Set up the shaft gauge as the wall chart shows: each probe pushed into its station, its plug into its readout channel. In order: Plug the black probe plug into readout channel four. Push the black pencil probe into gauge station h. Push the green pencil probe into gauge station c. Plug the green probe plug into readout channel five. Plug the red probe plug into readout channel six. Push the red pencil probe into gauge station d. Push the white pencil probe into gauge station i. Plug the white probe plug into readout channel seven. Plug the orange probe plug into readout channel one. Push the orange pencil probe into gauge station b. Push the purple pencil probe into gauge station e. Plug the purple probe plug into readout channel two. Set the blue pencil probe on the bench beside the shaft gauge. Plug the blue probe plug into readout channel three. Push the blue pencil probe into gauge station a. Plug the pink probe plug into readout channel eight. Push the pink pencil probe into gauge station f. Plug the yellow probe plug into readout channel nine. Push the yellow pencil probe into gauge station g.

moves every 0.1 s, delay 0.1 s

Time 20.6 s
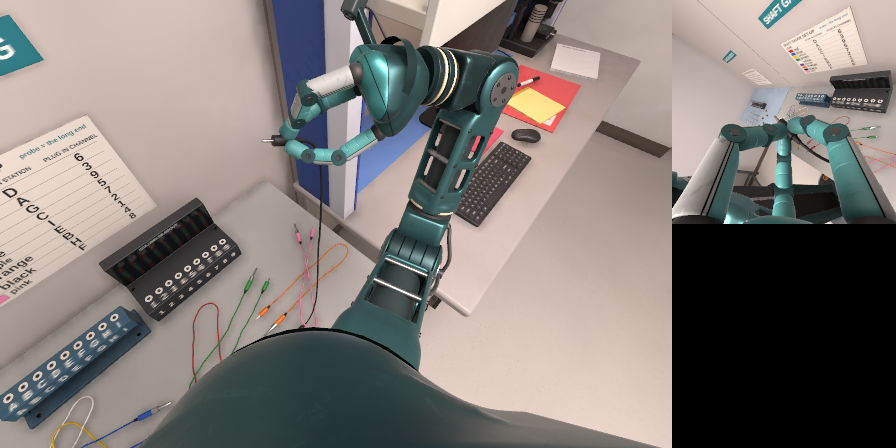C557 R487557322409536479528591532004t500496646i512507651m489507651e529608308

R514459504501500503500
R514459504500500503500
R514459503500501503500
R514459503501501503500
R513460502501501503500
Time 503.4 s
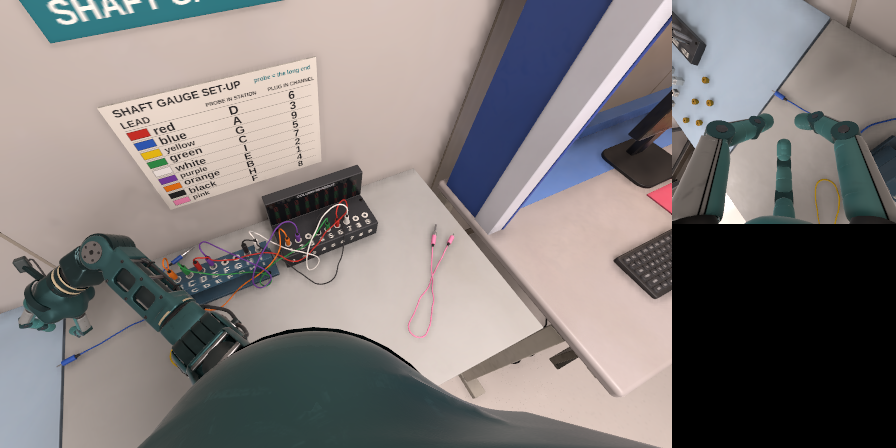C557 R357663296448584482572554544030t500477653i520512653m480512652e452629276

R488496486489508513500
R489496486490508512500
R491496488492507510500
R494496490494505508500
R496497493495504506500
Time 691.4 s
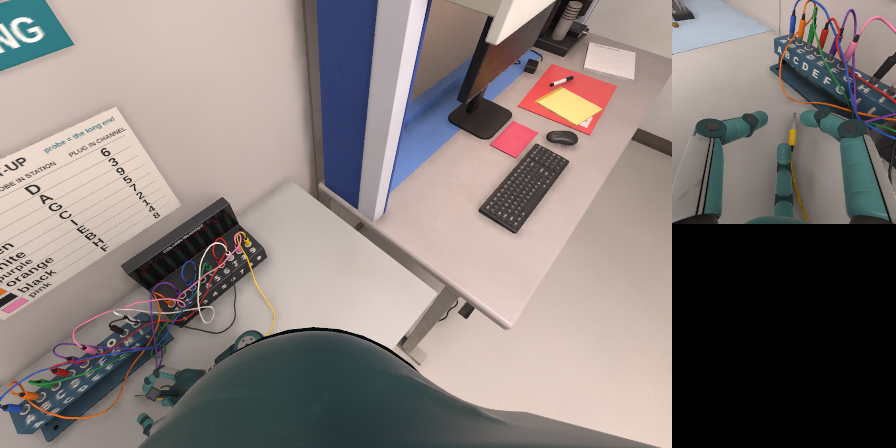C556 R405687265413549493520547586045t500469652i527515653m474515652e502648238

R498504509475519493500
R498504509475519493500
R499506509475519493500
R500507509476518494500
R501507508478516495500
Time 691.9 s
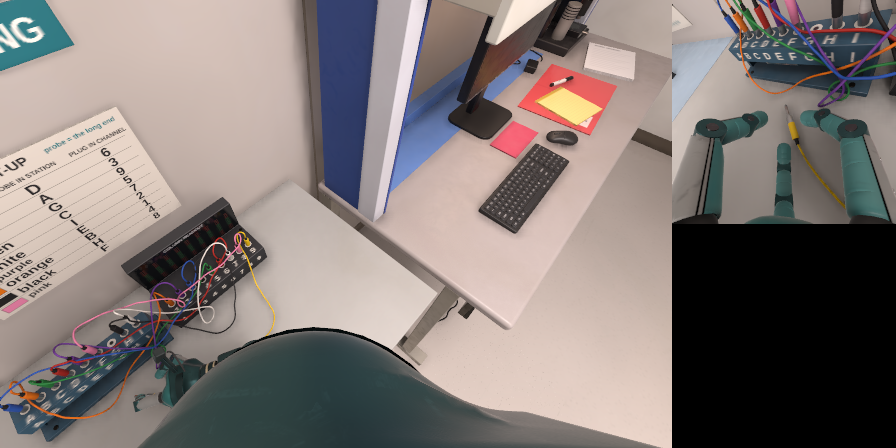C556 R404690270419559497552574543045t500469652i527515653m474515652e505648235

R501506507481515495500
R501505505485512496500
R501504503488509498500
R501503502492506499500
R501502502496503499500
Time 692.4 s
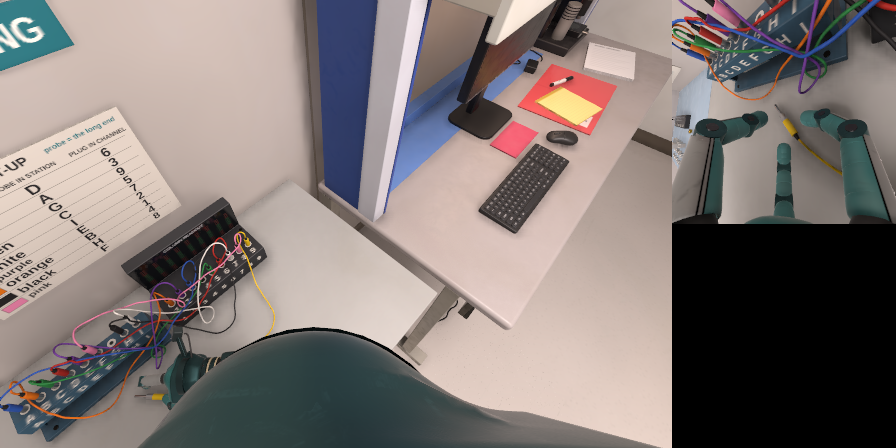C556 R404693273423564496563577506045t500469652i527515653m474515652e506647235

R500501501498502499500
hold
R500500500
hold
B499500500
B491500500
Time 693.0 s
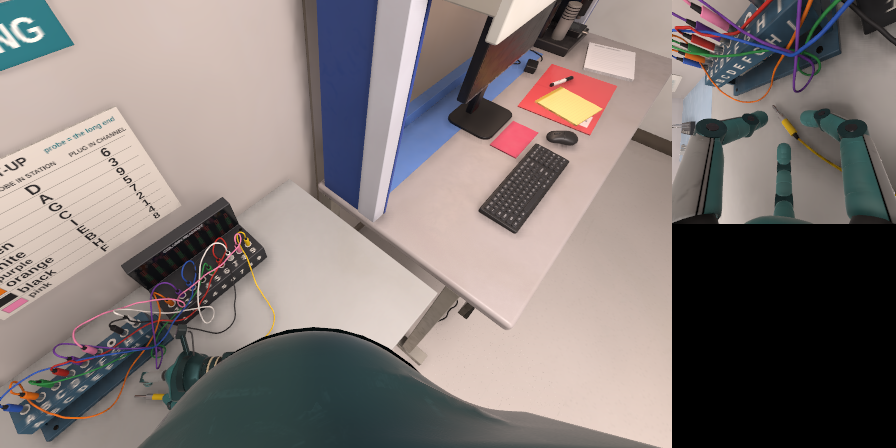C556 R404693273423564496564577502045t500469652i527515653m474515652e506647234

B479500500
B472500500
B477500500
R501499497
hold
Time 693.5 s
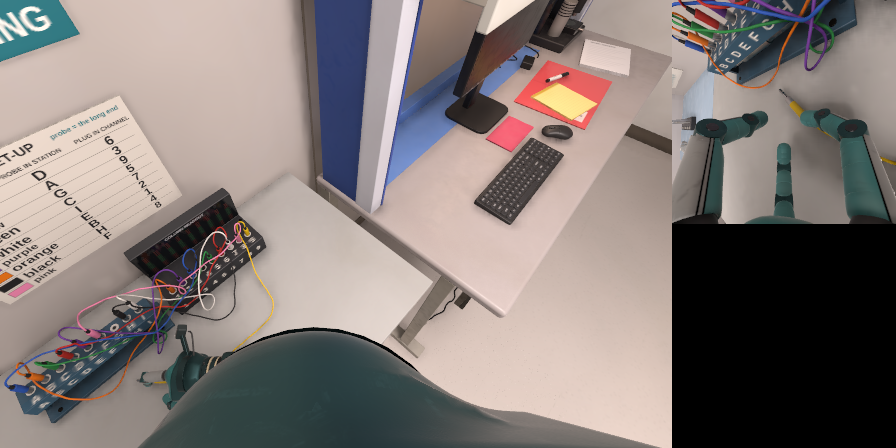C556 R404693274423564496564577503045t500469652i527515653m474515652e506648236

hold
hold
hold
hold
hold
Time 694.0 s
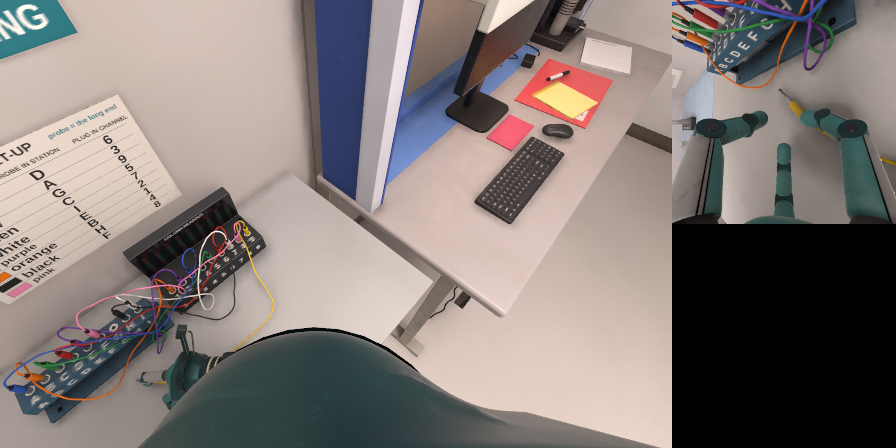C557 R404693273423564496564577502045t500469652i527515653m474515652e507647234

hold
hold
hold
R493506505500501500500t500503501i496498500m503498500
R487511508500502500500t500504501i495497500m504498500
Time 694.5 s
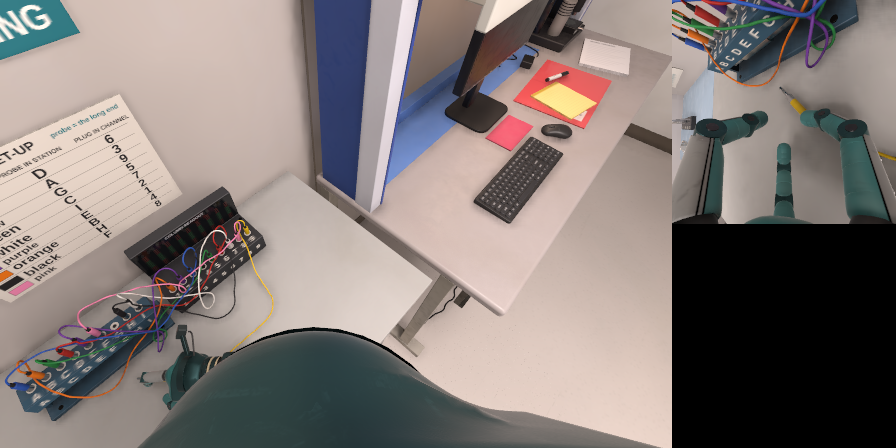C557 R404693273423564496564577502044t500469652i527515653m474515652e505648235

R484513510501503500500t500505500i495497500m504498500
R484513510t500505500i496498500m504498500
R488513508500501500500t500506498i493496497m507496498
R493512503t500502500i499499500m501499500
R497511500m500500501
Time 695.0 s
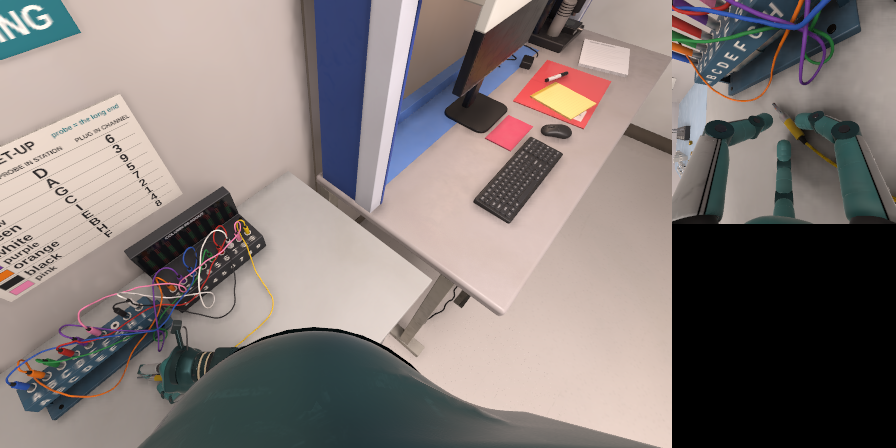C557 R397701278423564499564577500027t500478652i519511652m481511652e498648242

R499509499i502501501m499501501
hold
hold
Ri502501501m498501501
hold
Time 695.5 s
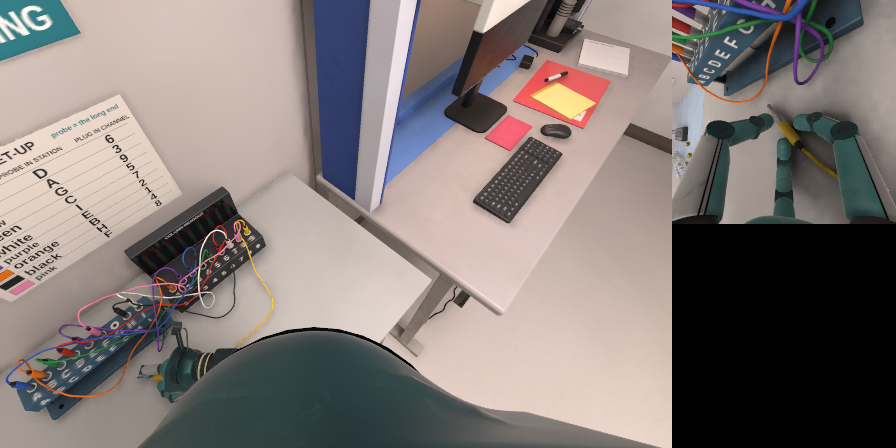C556 R396703278423564499564577501027t500477653i519511652m481511652e497648243

hold
Ri503502501m497502501
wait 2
Rt500506500i497498501m503498501
Rt500511500i492495501m508495501
Rt500511500i491495501m509495501
R500503500t500504498i496498498m504498498
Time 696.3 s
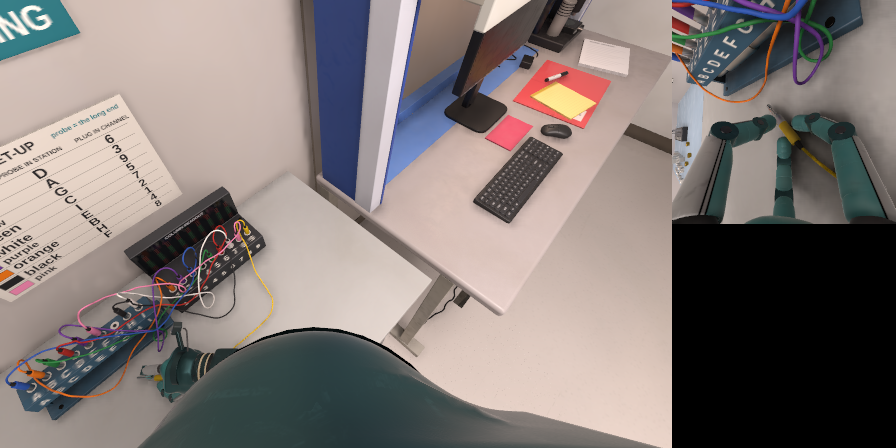C556 R396703278423564499564577501014t500485653i514508652m486508653e497648243

Rt500506496i492495494m508495494
Rt500509494i486492490m514492490
Rt500510494i485491490m516491490
Rt500506497
Rt500502499
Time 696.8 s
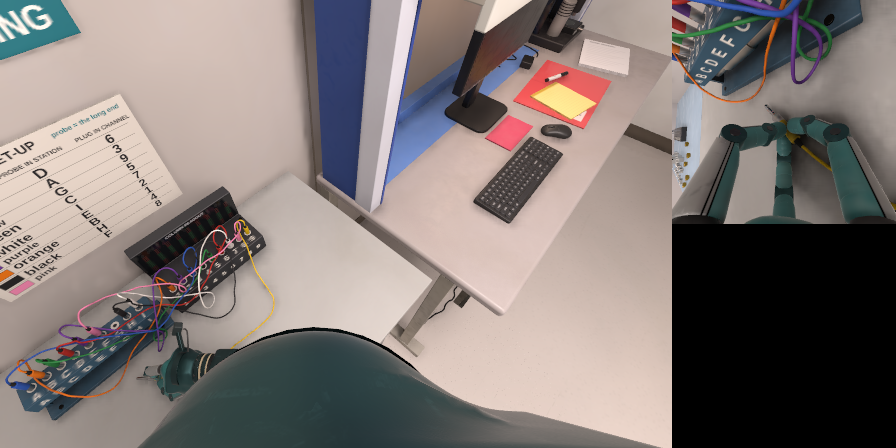C556 R396703278423564499564577501004t500496646i512507651m488507651e497648243

hold
hold
Ri485492491
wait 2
R500497500
R500492500
R500487500
R500485500i485492491
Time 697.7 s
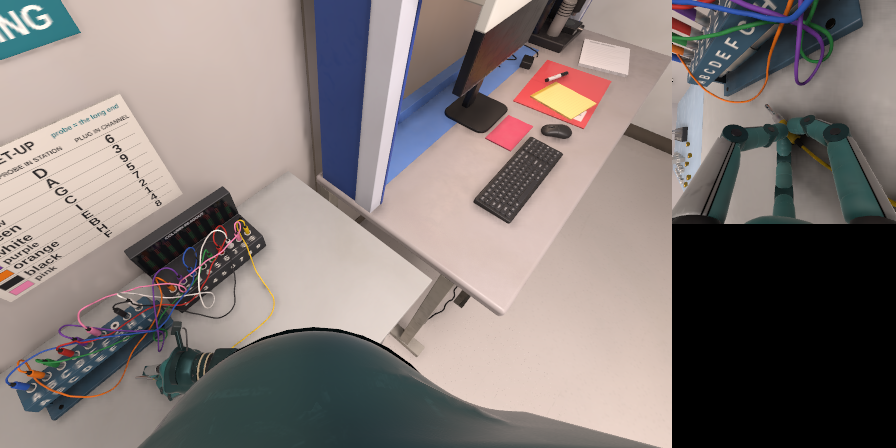C557 R396701278423564499564577501003t500497646i512507651m488507651e498648242

R500483500t500500501i485492491
R500480500i485492491
R500482500i485492491m516492491
R500486500t500501499i485492491m516492491
R500491500i485492491m516492491
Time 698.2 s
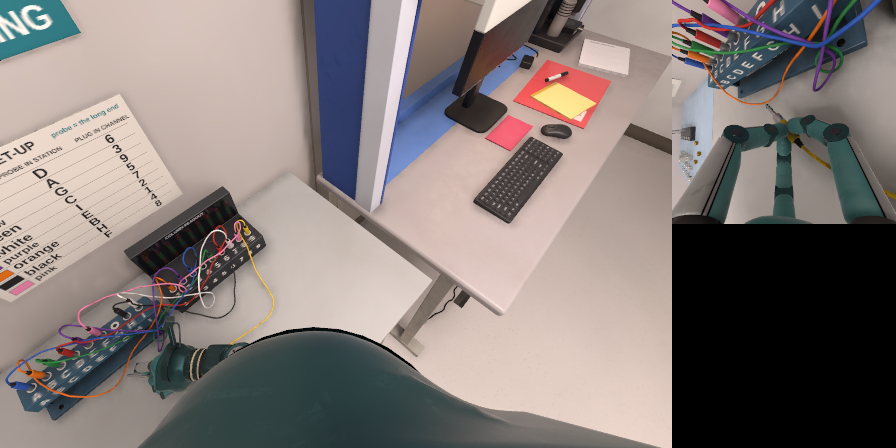C556 R396692278423564499564577500003t500496647i512507651m488507651e501648240

R500494500i485492491m516492490
Ri485492491m516492490
Ri485492491m516492490
Ri485492491m516492490
Ri485493491m516492490
Ri484493491m516492490
Ri484493491m516492490
R500499500i484493491m516493490
R500495500i484493491m516493490e500495500
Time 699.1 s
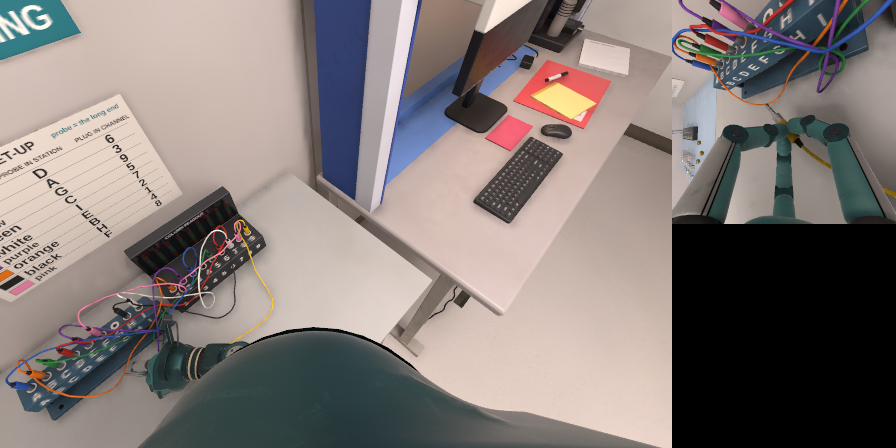C556 R396690278423564499564577500003t500496647i512507651m489507651e501648239

R500489500i484493491m516493490e500489500
R500487500i484493491m516493491e500486500
R500491500i484493491m516493491e500490500
Ri484493491m516493491
Ri484493491m516493490
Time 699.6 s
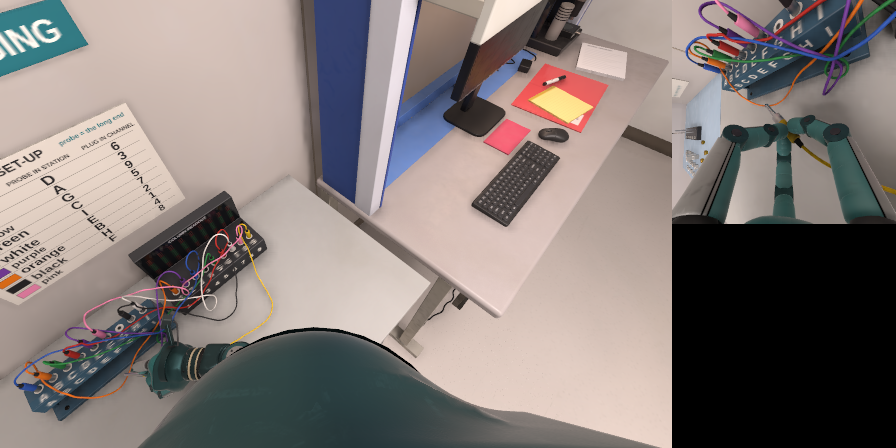C556 R396690278423564499564577500003t500496647i512507651m489507651e501648239

Ri484493491m516493490
Ri484493491m516493490
Ri484493491m516493490
R500497501502499500500t500500501i484493491m516493490
R498493502505496500500i484493491m516493490
R495487503508491500500t500500499i484493491m516493491
R493481503512487501500t500500499i484493491m516493490
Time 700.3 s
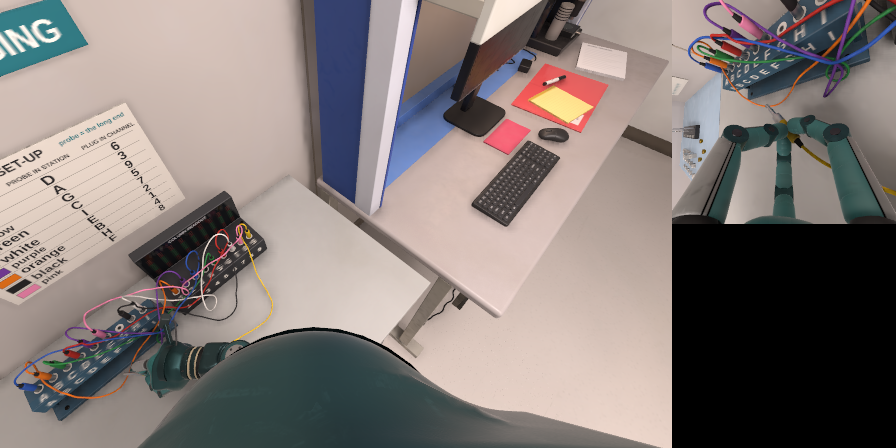C556 R395688279423564499564577507003t500496647i512507651m489507651e500648241

R492477504515484501500i484493491m516493491
R492473504516482501500i484493491m516493490
R493472504517482500500i484493491m516493490
R493473505517482499500i484493491m516494490
R493475506518482498500i484493491m516494490
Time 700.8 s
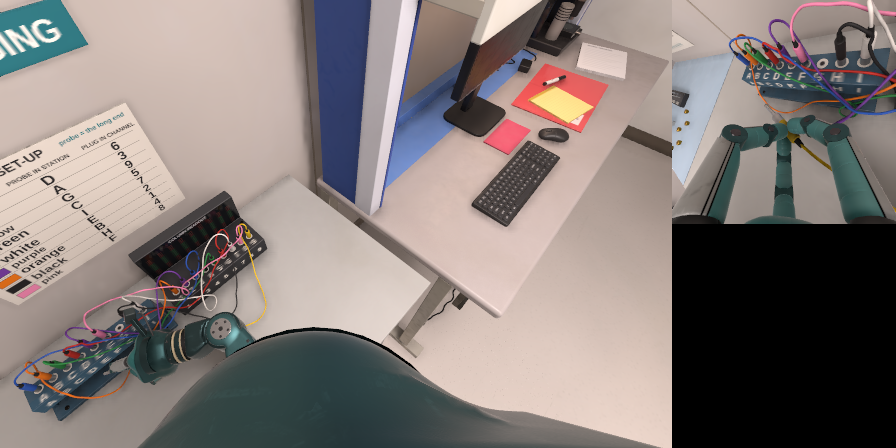C556 R391674281424564494554569548004t500496647i512507651m489507651e492648248

R492478508519482497500i484493491m516494491
R491481510519483496500i484493491m516494491
R489483512519484496500i484493491m516494491
R487486514519485496500i484493491m516494491
R485488516520486495500i484493491m516494491
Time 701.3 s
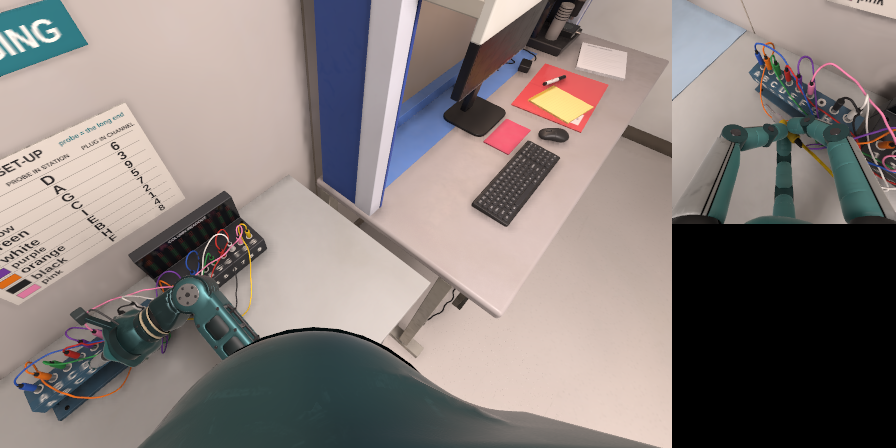C557 R387664286430571495537542583004t500496647i512507651m489507651e479645260

R483488517521486495500i484493491m516494491
R482489517521485496500i484494491m517494491
R483491517521485497500i484494491m517494491
R485493516520485498500i484494491m517494491
R487495514520485499500i484494491m517494491
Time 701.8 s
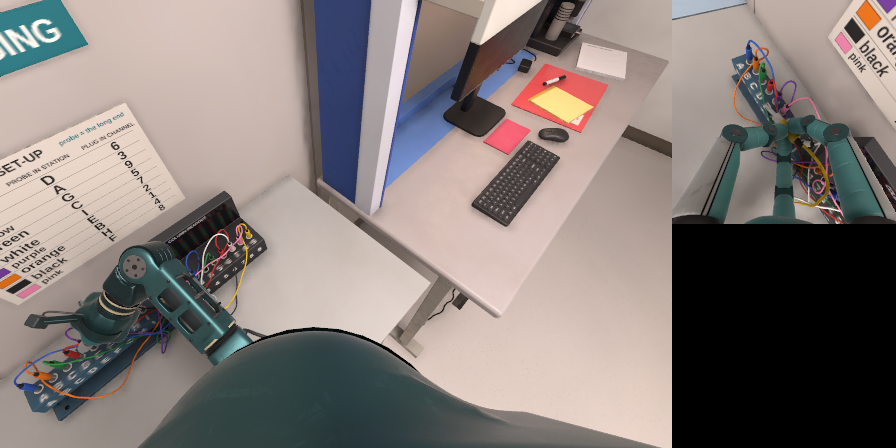C557 R378659295435575506513503599004t500496647i512507651m489507651e464637270

R490498513520484500500t500500501i484494491m517494491
R494502511519483500500i484494491m517494490
R498506510518482501500i484494491m517494490
R500508508517482502500i483494491m517494490
R502509506517481502500i483494491m517494490
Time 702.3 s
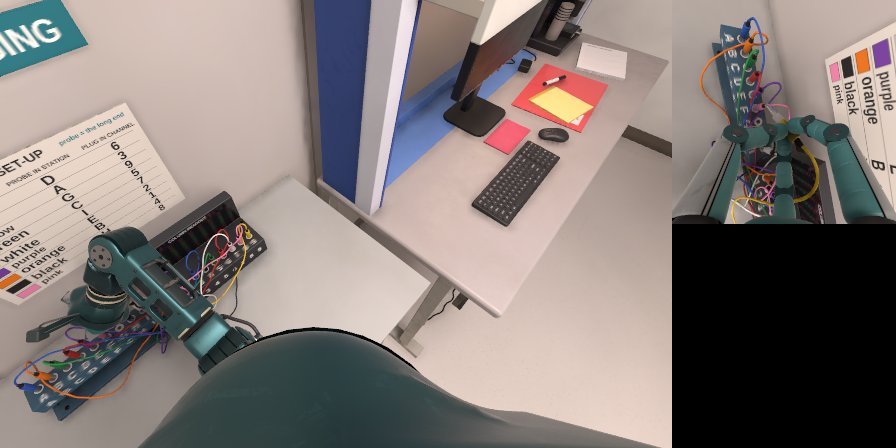C556 R374660302431571511481468593004t500496647i512507651m489507651e459634273

R503509505517480502500i483494491m517494490
R502508503516480502500i484494491m517494490
R501505502515480502500i483494491m517494490
R499502502516480502500i483494491m517494490
R497499503516480501500t500500499i483494491m517494490
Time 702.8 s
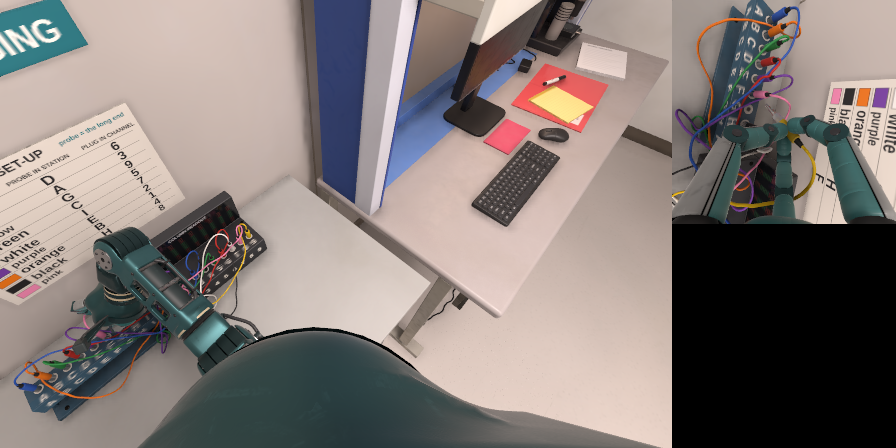C556 R374664304425566504453442566004t500496647i512507651m489507651e459633274

R495495503516480501500i483494490m517494490
R493492503516481500500t500503499i484491491m516491491
R492490503516481500500
R491488502516481499500
R491487502517480498500
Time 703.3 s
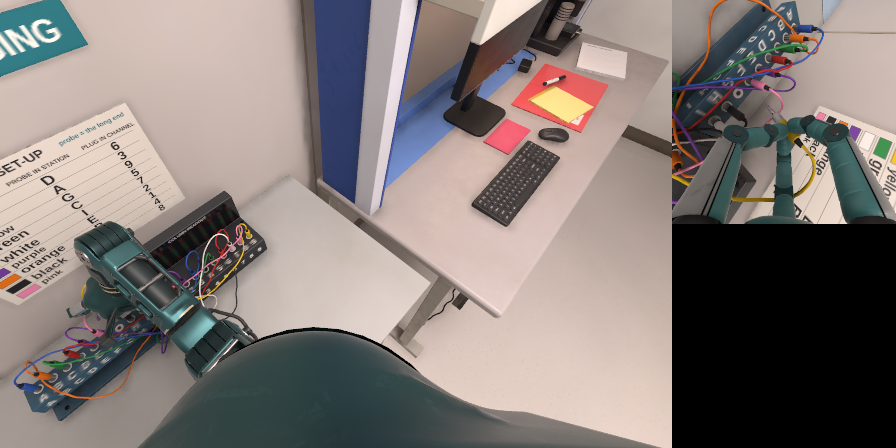C556 R371660305424565495436427525003t500497647i511507651m488507651e453629275

R493491501515481497500t500503498i484490490m517490490
R497499499512483495500
R502509497508487494500
R506520495503493493500t500503499
R508523494499497494500
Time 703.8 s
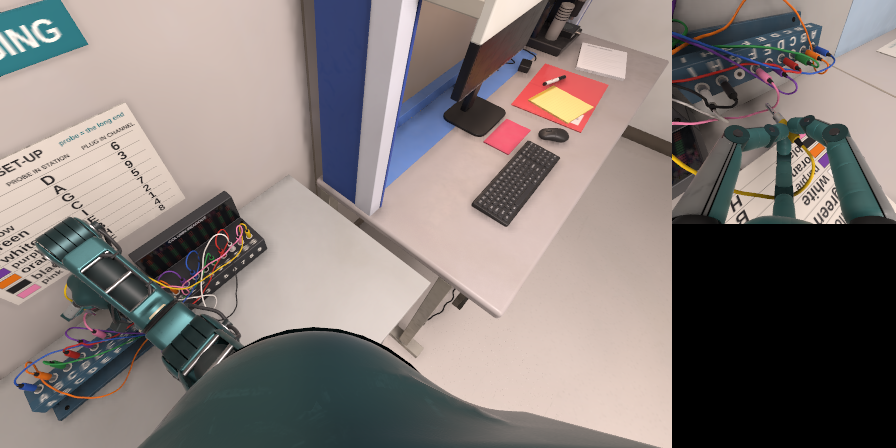C556 R370660305432573488428431488003t500497647i511507651m489507652e449626275

R507517496
R504510498499500498500i483490490
hold
hold
Rt500503498
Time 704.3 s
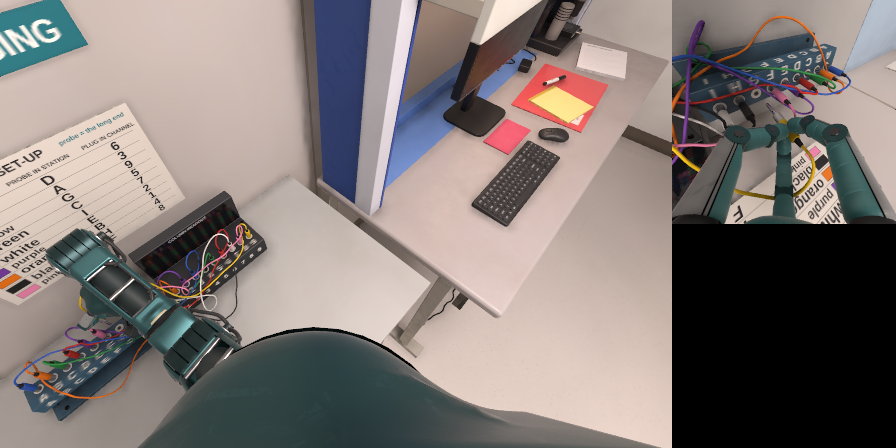C556 R372667303437576485425435488002t500498647i511507651m489507652e449627274

hold
hold
hold
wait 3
R500505500
R500510500501500500500
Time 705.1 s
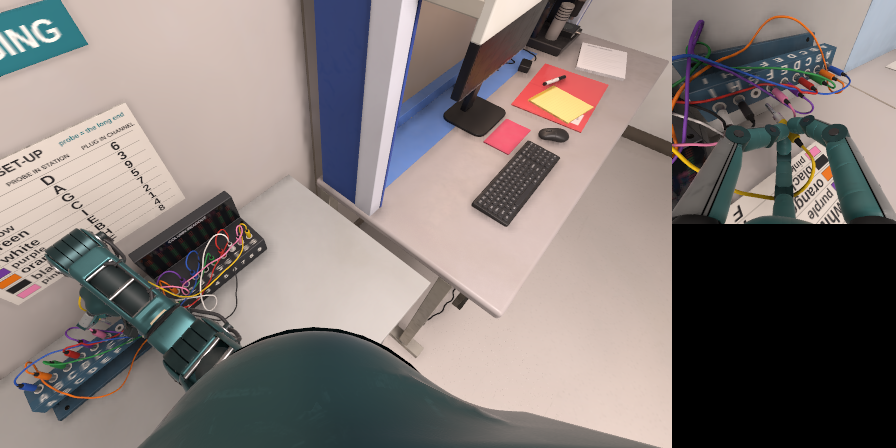C556 R372667303436576485425435488002t500498647i511507651m489507652e449627274

R501512499
R501511499501500500500
R500508500
R500505500
R500503500
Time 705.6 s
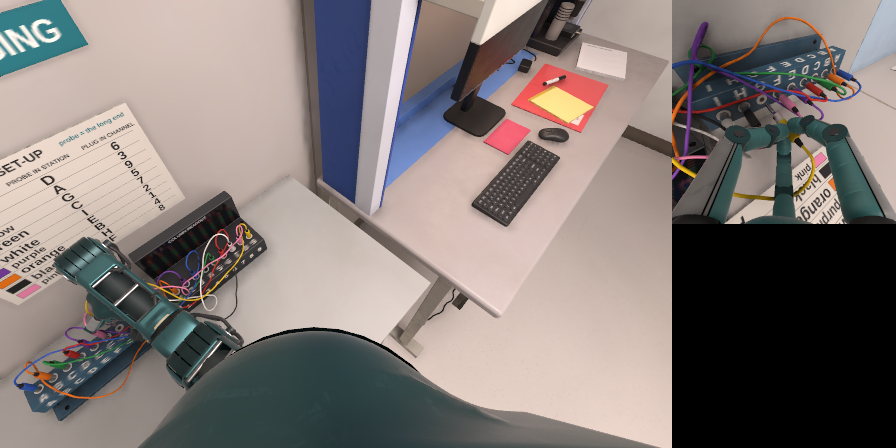C556 R372673303436576486425435487002t500498647i511507651m489507652e450628273

hold
hold
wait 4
R500501501501500499500
R500502501
R500503500
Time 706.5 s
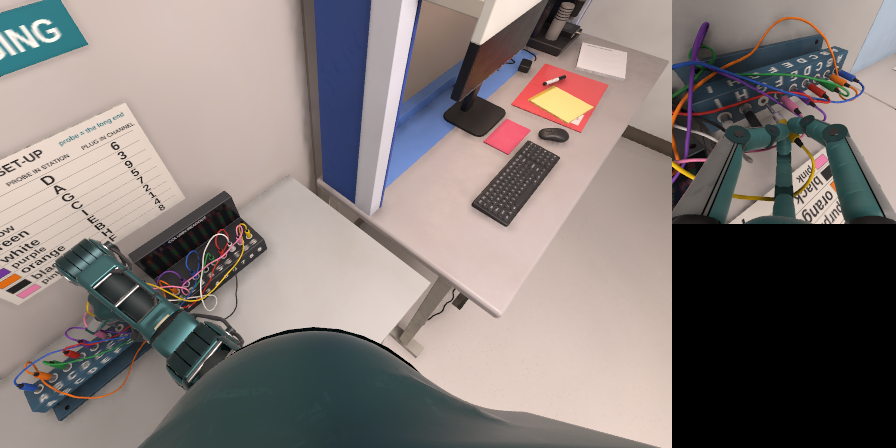C556 R372674303437577487424436487002t500498647i511507651m489507652e450628273

R501504500
R501504500
R500504500
R500505500
R500506500
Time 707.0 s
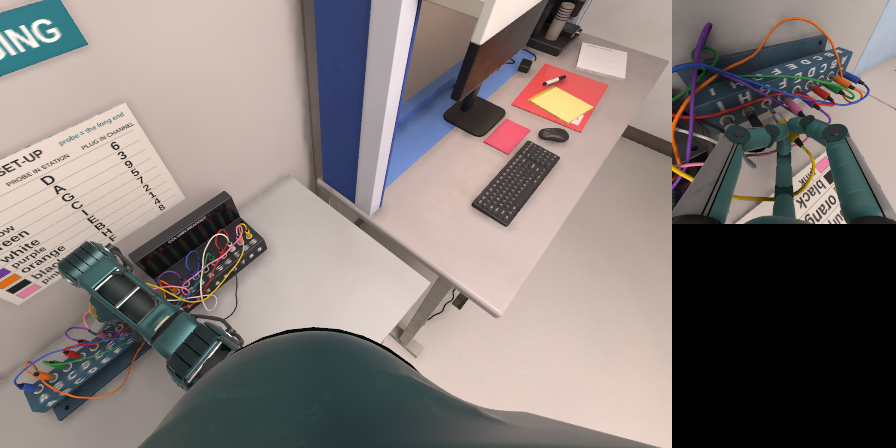C556 R372676303437577487424436487002t500498647i511507651m489507652e450628273

R500506500
R500506500
hold
R501502500
hold
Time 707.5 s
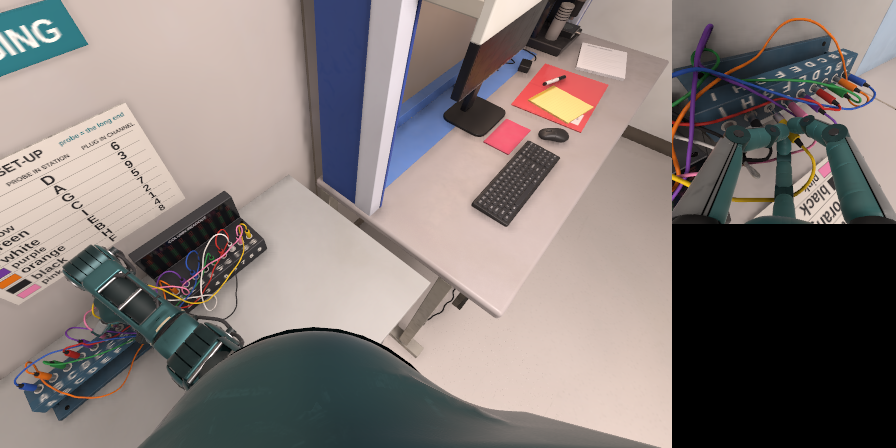C556 R372678303437577487425436487002t500498647i511507651m489507652e450628273

hold
R500501500
R500500500500500499500t500498501i488493494m512493493
R499498500501500495500t500489504i499499498m502499498
R498497500502500491500t500483505i506503500m494503500
R497496499503499489500t500485504i506504501m494504501
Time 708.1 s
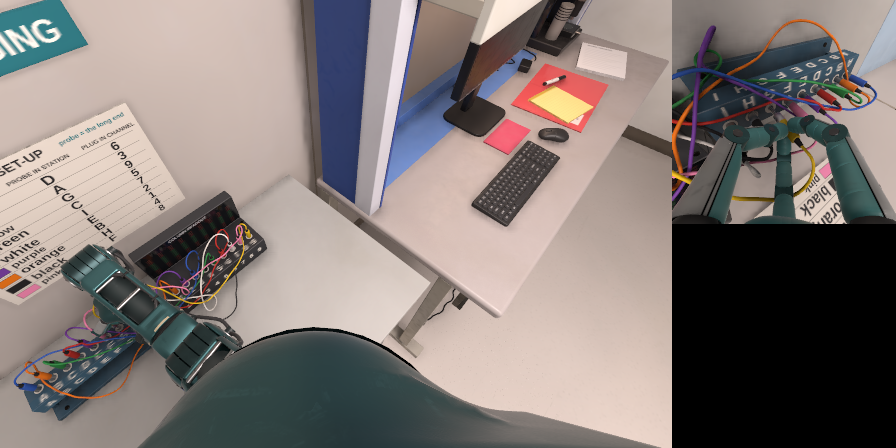C556 R372678303441580488421440486009t500491650i513507652m487507652e447626273

R496496499503499488500i506504501m494504501
R496496499503500488500i503502501m497502501
R495496499503500489500i501500500
R494496499503500489500
R494496498502500489500
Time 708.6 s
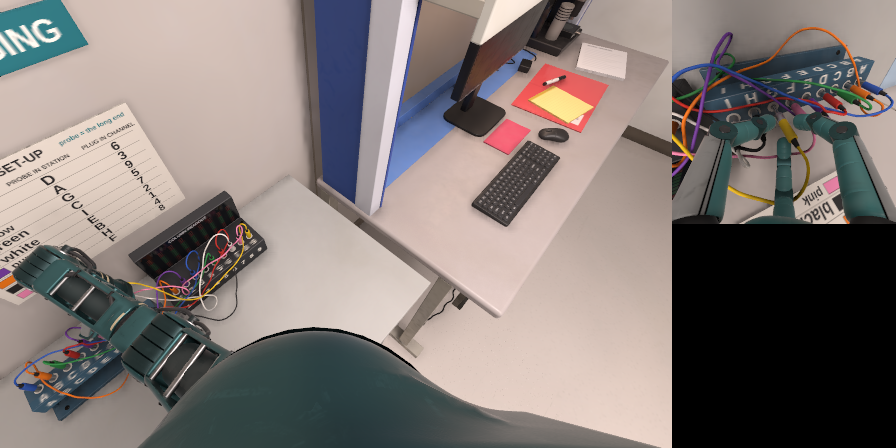C556 R370676303459591492411458483025t500479652i519511652m481511653e435614274

Rm501500500
R499499500501500498500
hold
hold
hold
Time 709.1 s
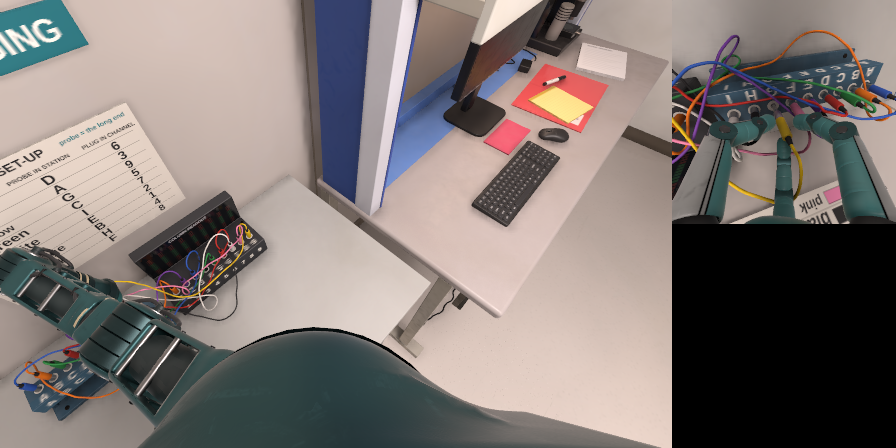C556 R369675303467594494408466482025t500479652i519511652m482510653e432609275

hold
hold
R498500500t500505500i496498500m505497500
R498500500
Rt500505500i496498500m505497500
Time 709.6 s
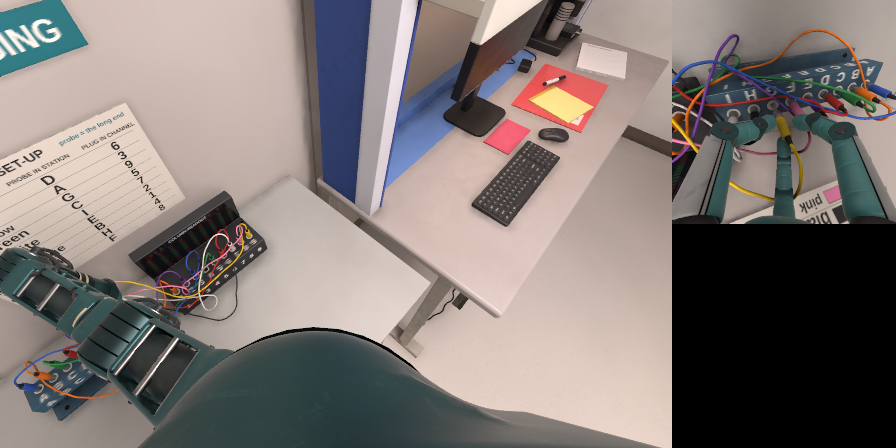C556 R369675303467594494408466482018t500483653i516509652m485508653e431608275

R500500500t500505500i496498500m505497500
Rt500505500i496498500m505497500
Rt500505500i496497500m503498499
Rt500506497i493496496m509495495
Rt500518490i477487485m524486484
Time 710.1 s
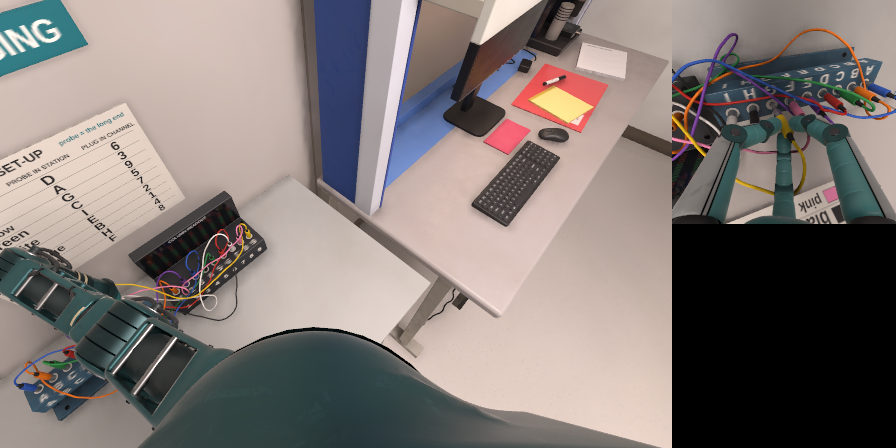C556 R369675303467594494408466482010t500488653i513508653m489506653e431608275

Rt500528482i466480472m535480471
Rt500530479i463478467m538478465
hold
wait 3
R502500501
R504501501
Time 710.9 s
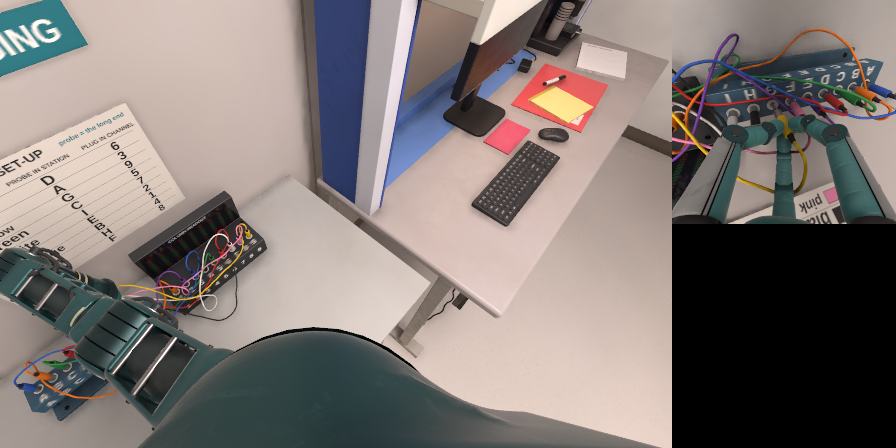C557 R369676303467594494408466482006t500491651i513507652m491505652e431608275

R503504501
R501507501
R501509500
R501511500
R500513500
